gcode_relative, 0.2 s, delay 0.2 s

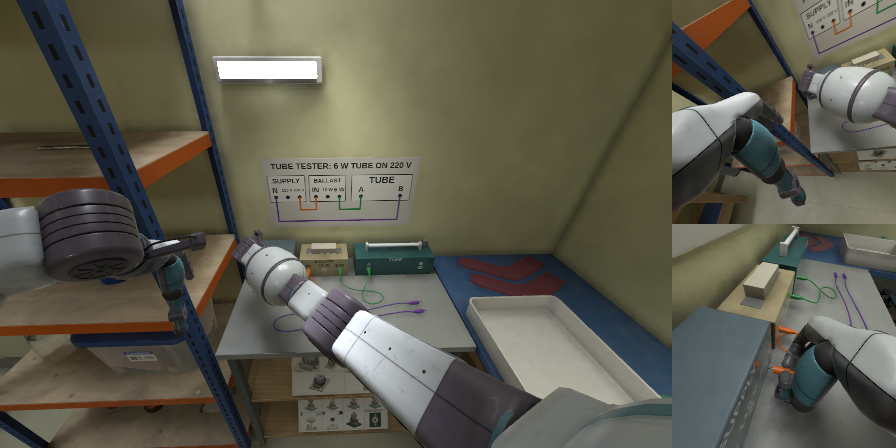R 921 -169 32, 43 -2 -90, -42 -89 -18, 0, tips 25 43 133, 27 69 136, 9 55 83. L 594 93 363, 0 0 -100, -100 0 0, 119, tips 21 14 152, 30 -130 154, 6 -130 154. Base. Head -25 31. Camera 146 -37 743, 78 -36 -51, -42 -91 0

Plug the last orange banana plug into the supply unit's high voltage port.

T1 G91 G1 X2.8 Y-1.2 Z-0.5 A-0.3 B-0.7 C0.0 S0.0
